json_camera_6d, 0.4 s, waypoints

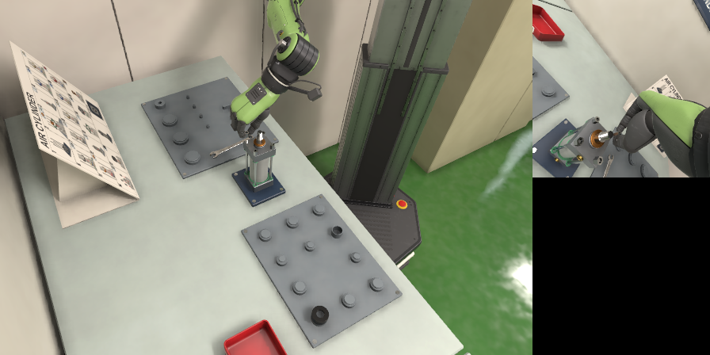R -46 -107 999, -17 45 87, -82 43 -38, 0, tips 15 35 124, 16 57 126, 6 44 69, -10 41 60. Base. Camera 881, 3 -64 -77
{"arm": {"position": [-0.046, -0.107, 0.999], "rotation": [0.551, 0.781, -0.294, -0.816, 0.431, -0.385], "gripper": 0.000, "thumb": [0.015, 0.035, 0.124], "index": [0.016, 0.057, 0.126], "middle": [0.006, 0.044, 0.069], "ring": [-0.010, 0.041, 0.060]}, "base": [0.000, 0.000, 0.000]}

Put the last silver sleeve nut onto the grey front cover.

{"arm": {"position": [-0.045, -0.104, 1.002], "rotation": [0.572, 0.770, -0.285, -0.801, 0.447, -0.398], "gripper": 0.000, "thumb": [0.016, 0.040, 0.123], "index": [0.017, 0.052, 0.124], "middle": [0.006, 0.044, 0.068], "ring": [-0.010, 0.041, 0.060]}, "base": [0.000, 0.000, 0.000]}
